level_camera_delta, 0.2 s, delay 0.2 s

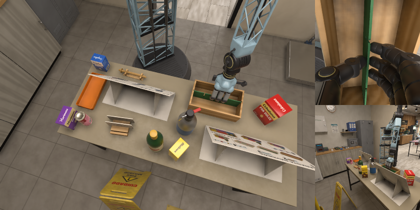R 306 926 436, -5 99 -16, -28 -17 -94, 2, tips 0 -14 175, 30 12 178, 0 12 178, -30 11 178. Camera 1003, -4 92 38, 100 4 0

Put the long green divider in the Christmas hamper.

R500498500500500500515t500492500i500506500m500506500r500507500
